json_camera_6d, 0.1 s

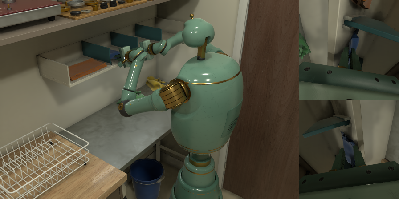R -96 -284 1808, -83 5 56, 25 92 29, 24. L -192 -247 1750, -66 -6 75, -25 -92 -29, 6. Base. Camera 1919, -1 -88 -48
{"right": {"position": [-0.096, -0.284, 1.808], "rotation": [0.498, -0.382, 0.778, 0.254, 0.923, 0.290], "gripper": 0.024}, "left": {"position": [-0.192, -0.247, 1.750], "rotation": [-0.711, 0.380, -0.592, -0.249, -0.923, -0.293], "gripper": 0.006}, "base": [0.000, 0.000, 0.000]}

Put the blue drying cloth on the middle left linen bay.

{"right": {"position": [-0.090, -0.282, 1.805], "rotation": [0.499, -0.382, 0.778, 0.255, 0.923, 0.290], "gripper": 0.024}, "left": {"position": [-0.192, -0.247, 1.750], "rotation": [-0.711, 0.380, -0.592, -0.249, -0.923, -0.293], "gripper": 0.006}, "base": [0.000, 0.000, 0.000]}
